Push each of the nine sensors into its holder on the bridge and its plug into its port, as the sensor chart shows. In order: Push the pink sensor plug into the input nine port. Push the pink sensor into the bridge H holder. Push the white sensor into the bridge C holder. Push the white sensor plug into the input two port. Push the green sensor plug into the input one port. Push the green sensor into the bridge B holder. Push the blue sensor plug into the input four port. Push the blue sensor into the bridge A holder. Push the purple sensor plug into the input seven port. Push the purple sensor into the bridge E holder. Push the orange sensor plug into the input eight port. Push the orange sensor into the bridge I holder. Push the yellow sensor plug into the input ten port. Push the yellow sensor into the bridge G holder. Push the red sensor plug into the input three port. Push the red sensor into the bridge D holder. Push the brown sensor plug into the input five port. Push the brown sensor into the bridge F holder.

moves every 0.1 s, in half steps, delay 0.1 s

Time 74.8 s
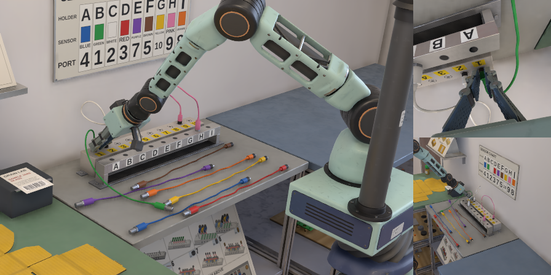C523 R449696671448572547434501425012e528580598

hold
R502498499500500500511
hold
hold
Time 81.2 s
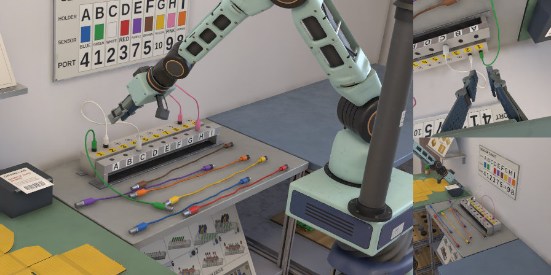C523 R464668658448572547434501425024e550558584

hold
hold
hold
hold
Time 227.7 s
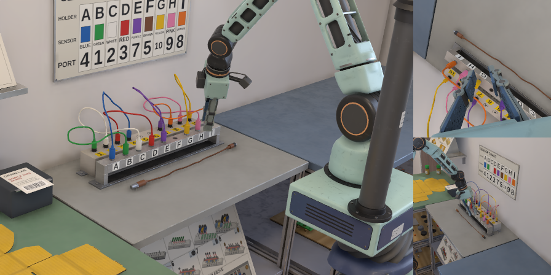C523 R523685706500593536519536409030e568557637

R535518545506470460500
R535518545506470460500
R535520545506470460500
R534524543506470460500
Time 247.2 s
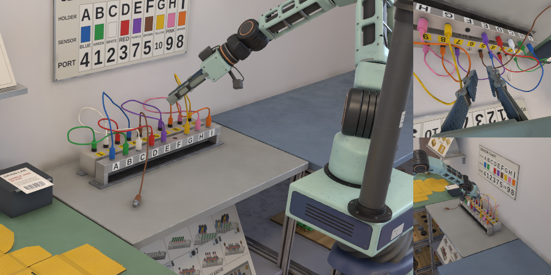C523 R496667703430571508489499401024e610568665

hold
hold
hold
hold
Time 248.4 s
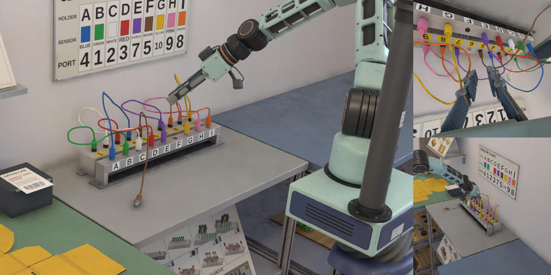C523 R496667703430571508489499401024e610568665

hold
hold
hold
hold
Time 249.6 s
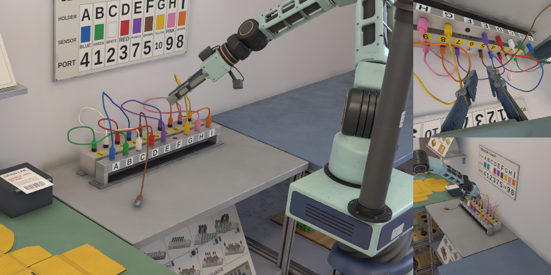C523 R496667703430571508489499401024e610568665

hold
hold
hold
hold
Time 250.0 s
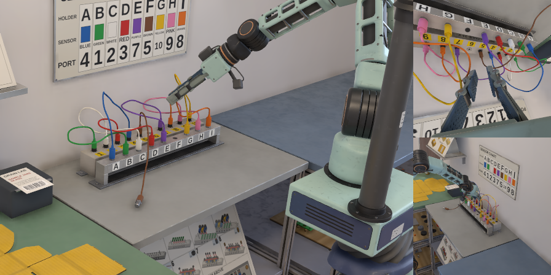C523 R496667703430571508489499401024e610568665

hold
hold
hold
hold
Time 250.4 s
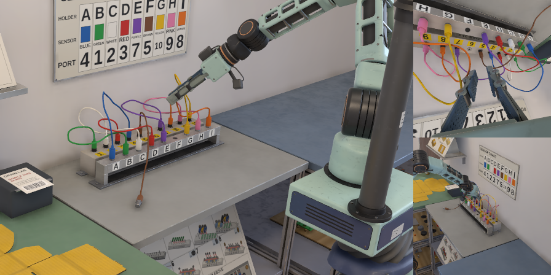C523 R496667703430571508489499401024e610568665

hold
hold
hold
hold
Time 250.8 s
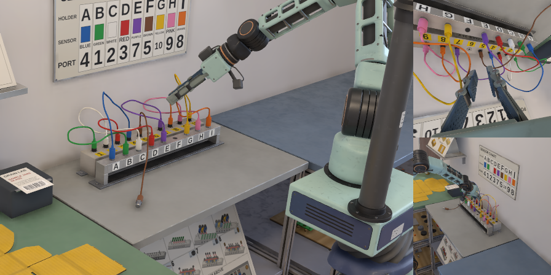C523 R496667703430571508489499401024e610568665

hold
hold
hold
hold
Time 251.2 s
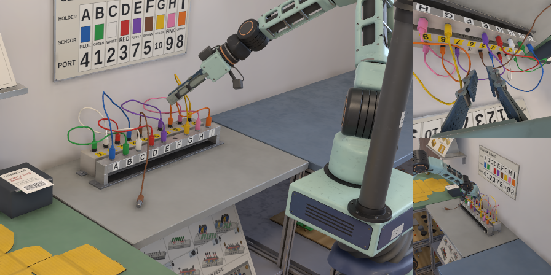C523 R496667703430571508489499401024e610568665

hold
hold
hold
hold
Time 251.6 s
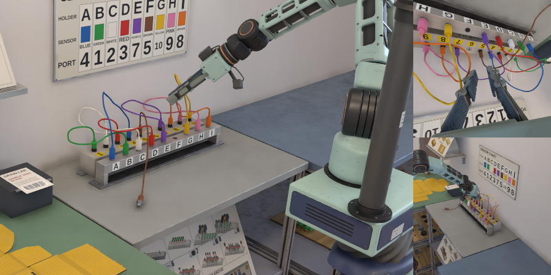C523 R496667703430571508489499401024e610568665

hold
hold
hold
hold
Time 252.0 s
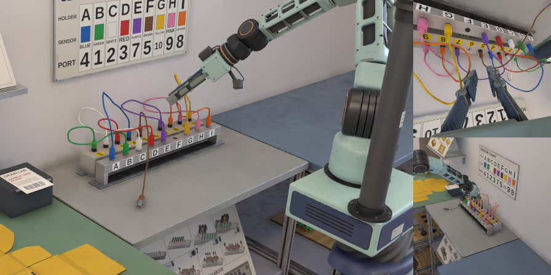C523 R496667703430571508489499401024e610568665

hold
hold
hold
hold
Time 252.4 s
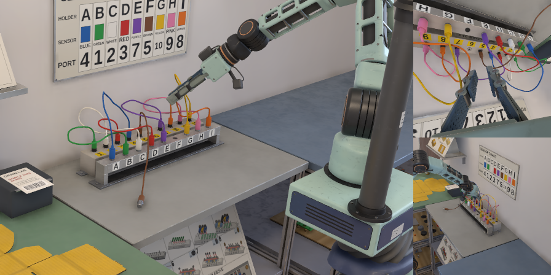C523 R496667703430571508489499401024e610568665

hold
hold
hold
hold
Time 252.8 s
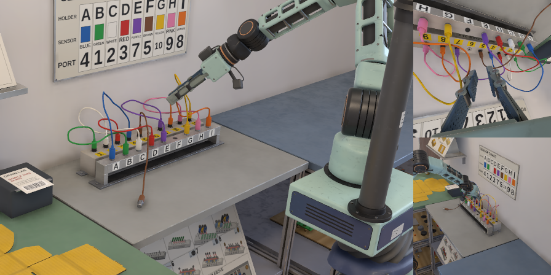C523 R496667703430571508489499401024e610568665

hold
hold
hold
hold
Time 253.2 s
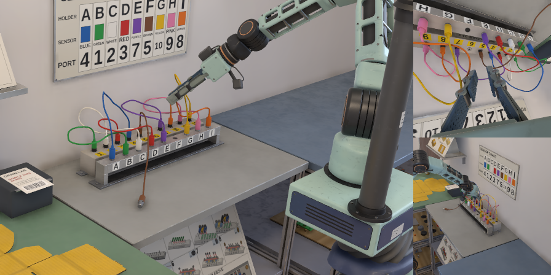C523 R496667703430571508489499401024e610568665

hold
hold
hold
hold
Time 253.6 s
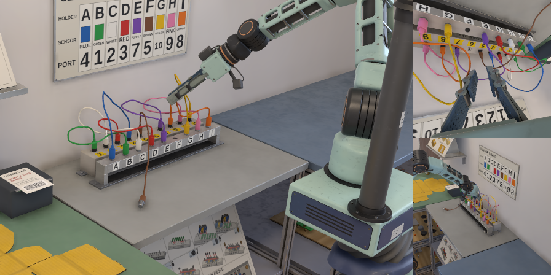C523 R496667703430571508489499401024e610568665

R509494479489512492507
R516492457480524484500
R506498435474530478500
R496510425471534475500
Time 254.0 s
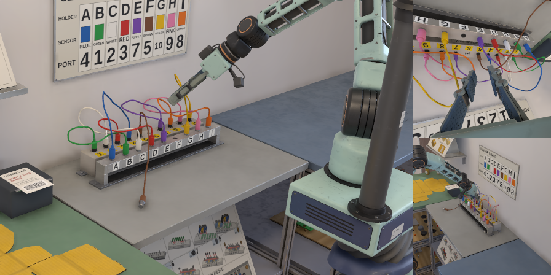C523 R498667697437577508477491403031e602559654

R487518421468538474500
R481520424468538474500
R478524426470536473500
R477526428470536473500
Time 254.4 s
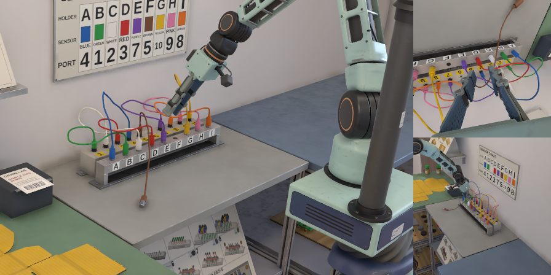C523 R495671680454589503448476418031e583553640

R474528427470536473500
R473532428470536473500
R472536431468536474500
R473538433469536476500
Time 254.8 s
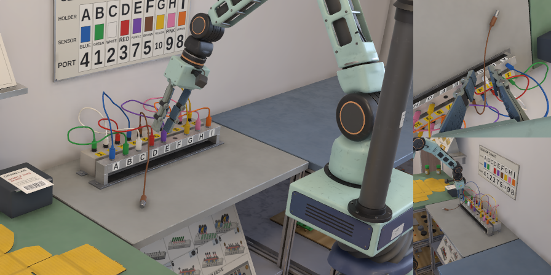C523 R490677664473596491424473441031e568557637

R472540436469536476500
R470542437468536474523
R472544440468536474500
R473548442469536476500
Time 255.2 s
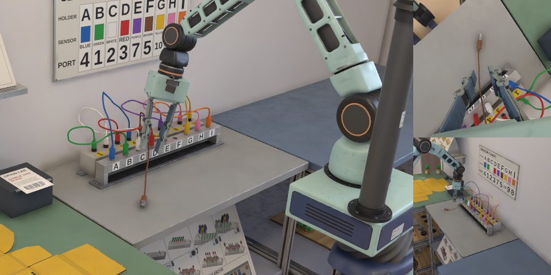C523 R484686650487596474407479471032e554567639

R474552448469538476500
R477554458472536477500
R485546472475530479500
R492536486479522486500
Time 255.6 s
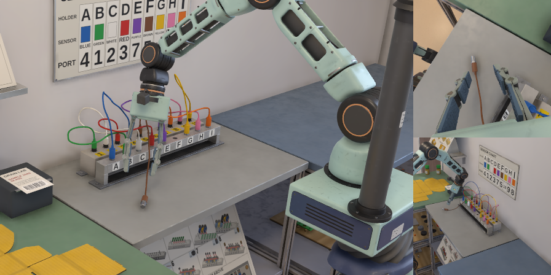C523 R479697640495589456400495501054e543580643

R496520497487514493500
hold
hold
hold
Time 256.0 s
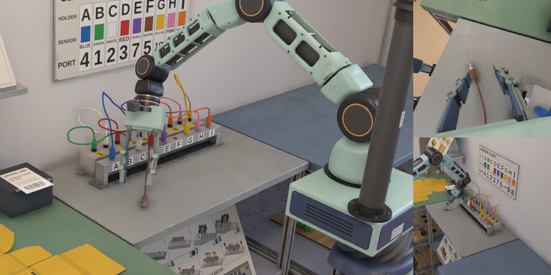C523 R478701639496586449400501510054e542584646

hold
hold
hold
hold
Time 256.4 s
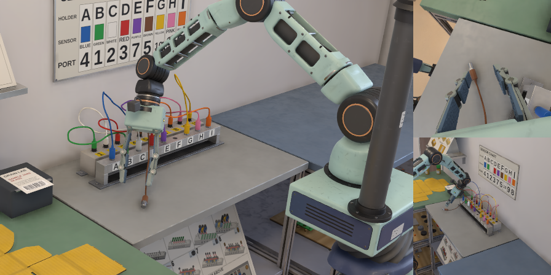C523 R478701639495586449400500509054e542584646

hold
hold
hold
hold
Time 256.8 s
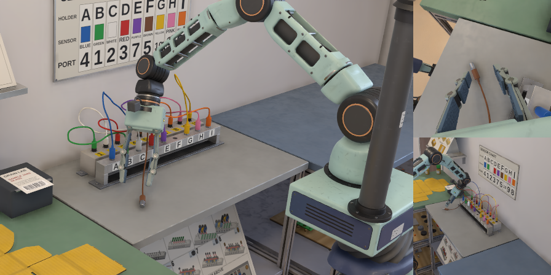C523 R478701639495586449400500509054e542584646

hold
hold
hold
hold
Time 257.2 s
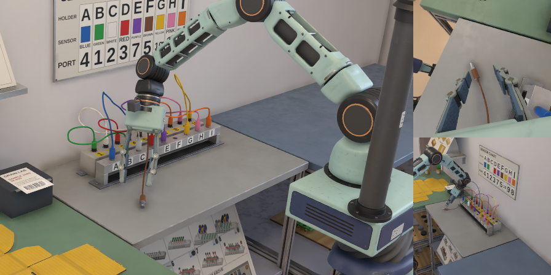C523 R478701639495586449400500509054e542584646

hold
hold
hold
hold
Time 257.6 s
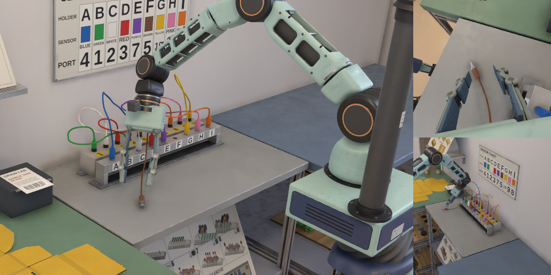C523 R478701639495586449400500509054e542584646

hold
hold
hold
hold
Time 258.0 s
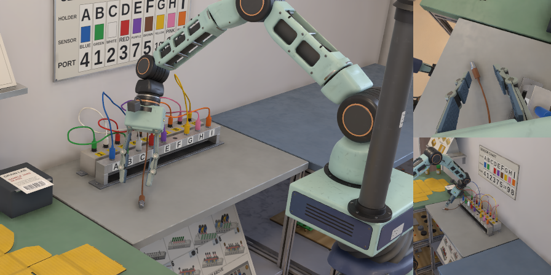C523 R478701639495586449400500509054e542584646

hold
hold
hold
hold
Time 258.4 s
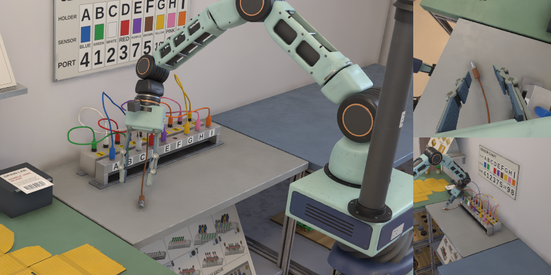C523 R478701639495586449400500509054e542584646

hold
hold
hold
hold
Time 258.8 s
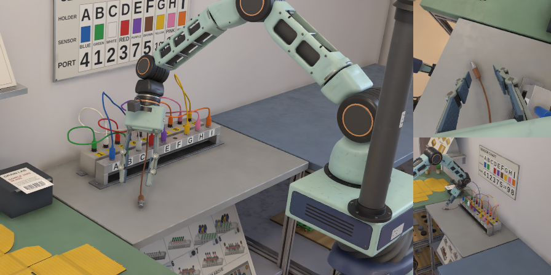C523 R478701639495586449400500509054e542584646

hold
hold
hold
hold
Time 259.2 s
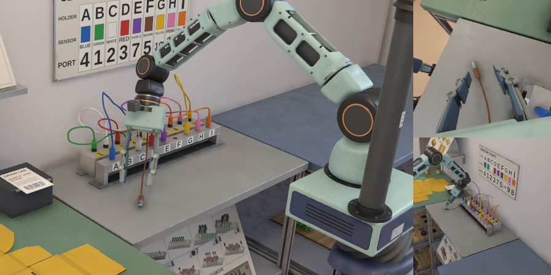C523 R478701639495586449400500509054e542584646

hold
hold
R508508493500494500470
R516516487502488499500
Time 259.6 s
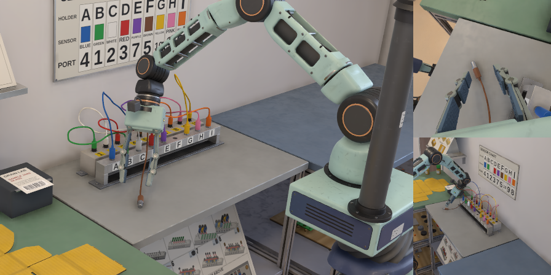C523 R478701639496586449400500509054e542584646

R517522484502486499500
R516522487501486502500
R513524491501486502500
R509524495502488499500
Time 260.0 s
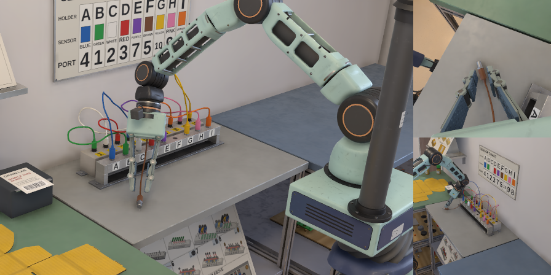C523 R482706636500586450400500498024e541586645

R503522496502492499500
R502520499
R500514500
R498508501
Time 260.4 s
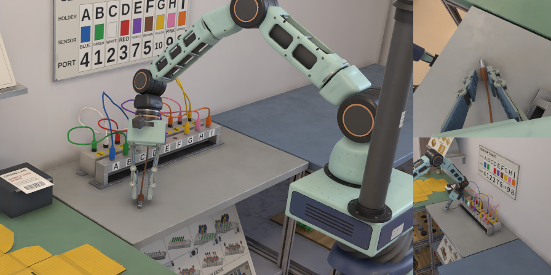C523 R483710635503587451400500493024e539589646

hold
hold
R500502500500500500476
hold
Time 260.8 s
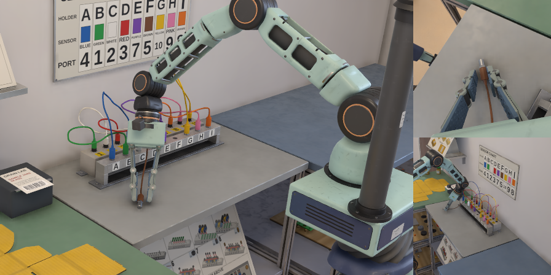C523 R482711635503587451400500493024e539589646

hold
hold
hold
hold
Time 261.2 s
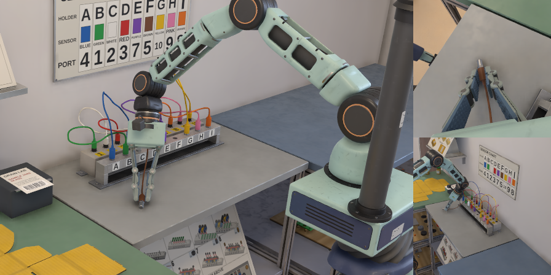C523 R482711635504587450400500493014e539589646

hold
hold
R500478509513494507500
R503454519528488514500
R512434530539482518500
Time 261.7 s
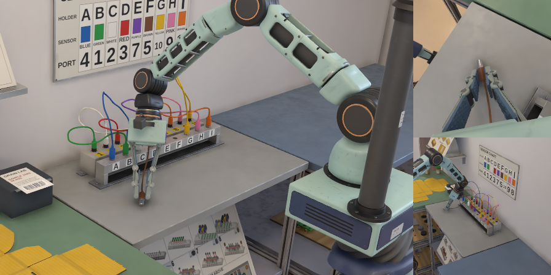C523 R483706637500591459401496489014e542581642

R518432542542480518500
R524436553542480518500
R528442560543480520500
R530450563542480518500
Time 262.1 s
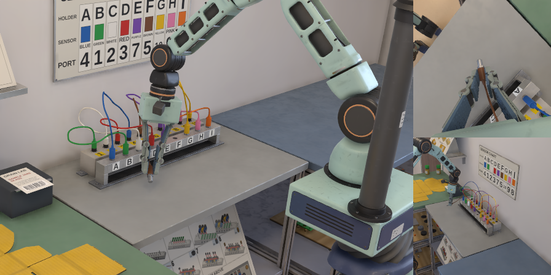C523 R487694647491599486404488473014e550566632

R533458566544480517500
R534464571544482519500
R535466572544480519500
R534472575542480518500
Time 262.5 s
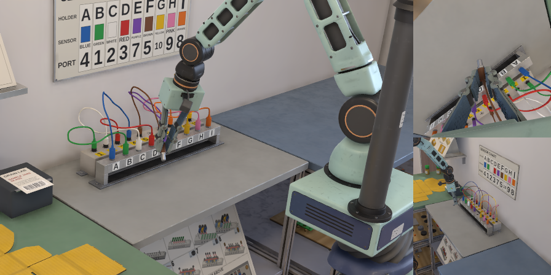C523 R495684663474595519413486452014e564552621

R533478578543482520500
R531484579543482520500
R529488580543480520500
R526498586544480519500
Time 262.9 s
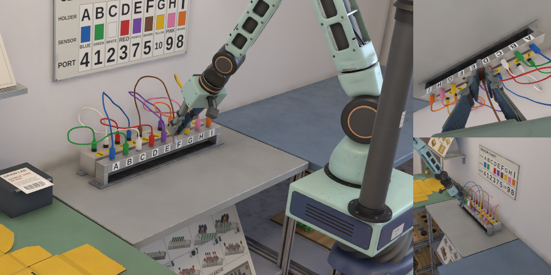C523 R502680680455579541424490436014e564550615

R519504590544482519500
R505516586538486516500
R496526577529488512500
R487528557515494508500
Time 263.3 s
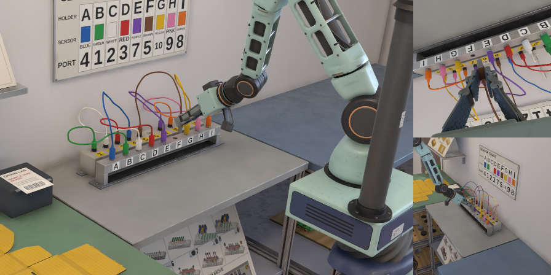C523 R504682696442562553432500426014e554558620

R485524535
R490514515
hold
R500500500
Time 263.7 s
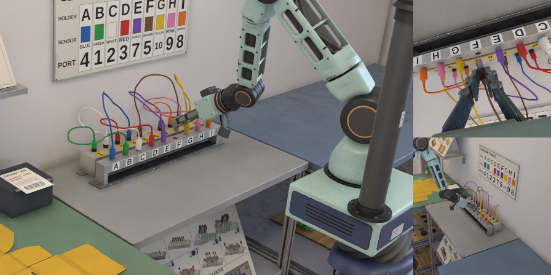C523 R502686703440558555434501425014e547566627

hold
hold
R500510500503498501500
R500518500
R498518501
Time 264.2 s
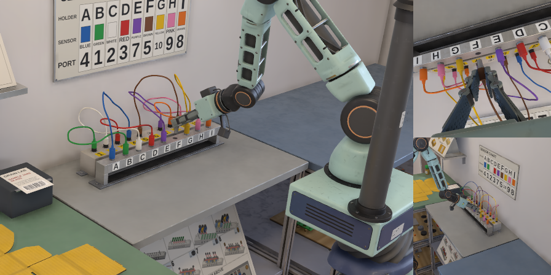C523 R502688703439557555434502425014e545568627

R500514500
R500512500
R500512500e486514499
R500514500e486514499
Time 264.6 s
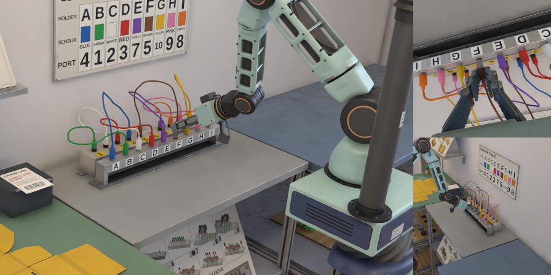C523 R502691703439557555434502425014e542571628

R500514500
R502516499
R502520499
R502522499
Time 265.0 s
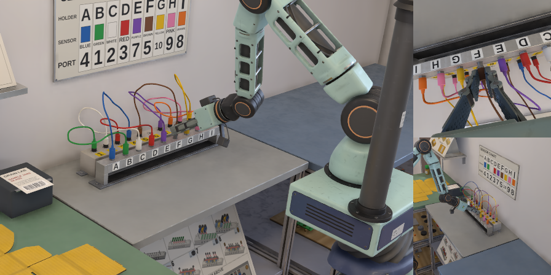C523 R501693703439557555434502425014e540574629

R504522498
R504528498
R502532499
R502532499
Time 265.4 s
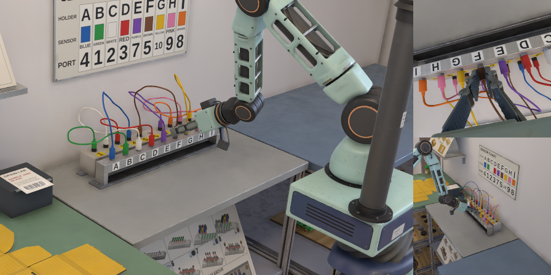C523 R502694703438555556434502425014e539575629

hold
R502524499
R500514500
R500508500
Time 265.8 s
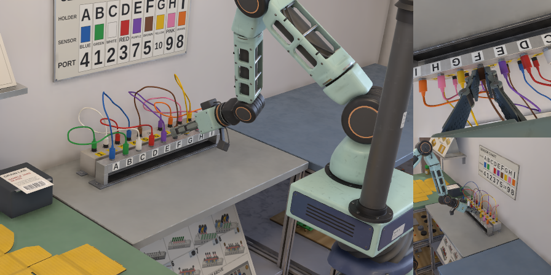C523 R502694703438555556434502425014e539575629

R500504500
hold
hold
hold
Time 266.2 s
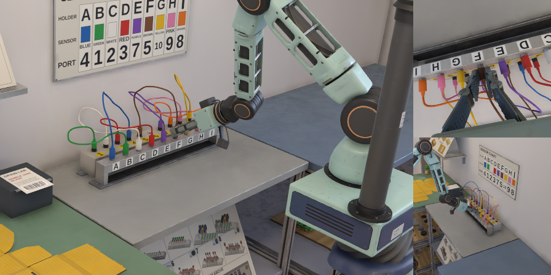C523 R501694703439557555434502425014e541573629

R502492499
R502480499
R502470499
R502470499
R500478500
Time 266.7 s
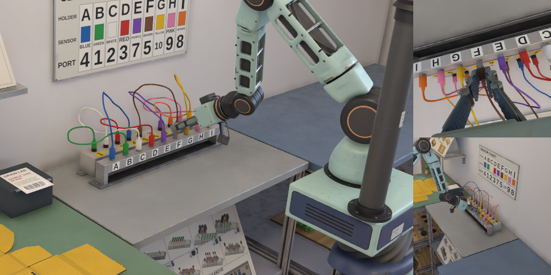C523 R502689703439557555434502425014e544569627

R498484501
R500492500
hold
hold
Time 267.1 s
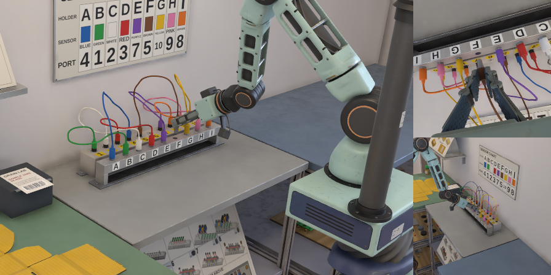C523 R502687703439557555434502425014e546567627

R497510499503500505500
R496518500506500506500
R498520501505500504500
R500514500
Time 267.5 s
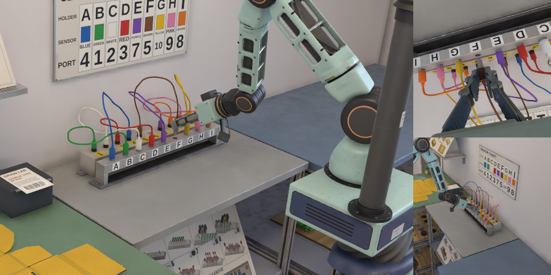C523 R501689703438555556434502425014e543570628

R501512502
R500510500
R500508500
R500508500
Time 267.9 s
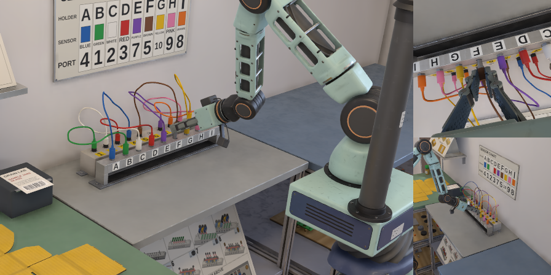C523 R501691703437554556434502425014e541573629

hold
R500508500
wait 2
R500500500
R500492500
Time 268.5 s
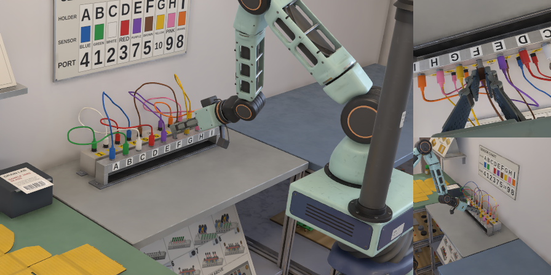C523 R501691703437553557434502425014e541573629

R500482500e508486489
R500478500
R500484500
R501490502
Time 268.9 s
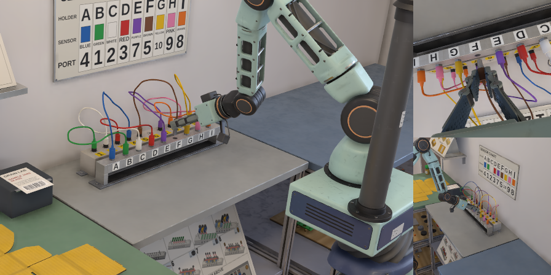C523 R501687703437554556434502425014e543570627

R500494500
hold
hold
hold
R511500494
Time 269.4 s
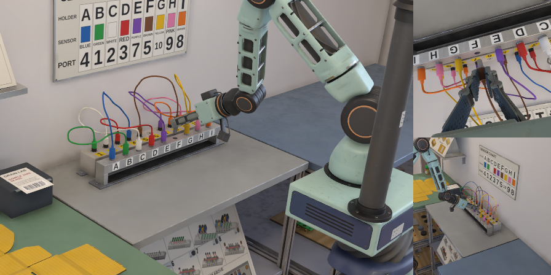C523 R501687703437554556434502425014e544569627

R518500488
R519506485
R516514487
R509518491
